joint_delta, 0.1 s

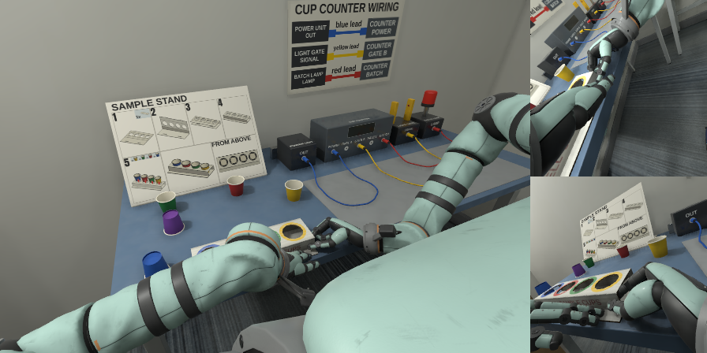R joints 82 54 -125 120 -42 -68 -131, 411 -52 18, 7 94 -33, 100 -4 8, 0, tips 12 34 103, 14 43 105, 6 38 53. L joints 47 45 -62 135 59 -85 71, 330 31 -3, -11 -5 -99, -69 72 4, 25, tips 46 -87 62, 22 -120 81, 4 -129 86. Torso joints 213. Base. Camera 53 185 444, 80 -31 -51, -38 -93 -4

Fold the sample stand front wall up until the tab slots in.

R501500499500499501498500t498523488i505475485m500500500 L508496494488522489504485t500500500i500500500m498512511 B500500500
